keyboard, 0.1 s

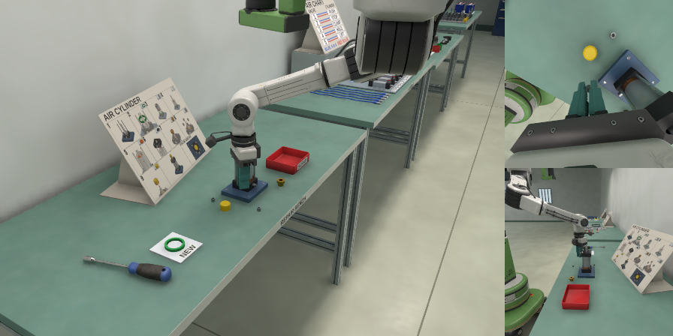R -23 600 1094, 0 100 0, -31 0 95, 9. Base. Camera 684, 0 45 89, 100 -1 0

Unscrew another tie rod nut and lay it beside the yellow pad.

> f17 s4 e3 x9
